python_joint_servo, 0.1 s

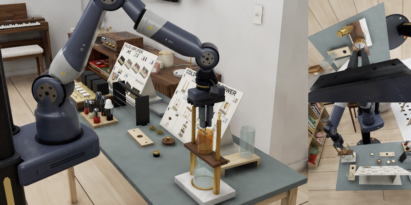R joints 49 40 78 0 61 58, 383 -375 253, 1 0 -100, -95 31 0, 13. Torso joints 573. Base. Camera -497 -1098 762, 63 69 -36, 73 -68 -2
arm.servo_j([0.862, 0.704, 1.368, 0.005, 1.066, 1.018])
arm.gripper.move(0.013)
torso.move(0.573)
base.move(0.000, 0.000, 0.000)

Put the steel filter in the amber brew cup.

arm.servo_j([0.862, 0.712, 1.374, 0.005, 1.052, 1.018])
arm.gripper.move(0.009)
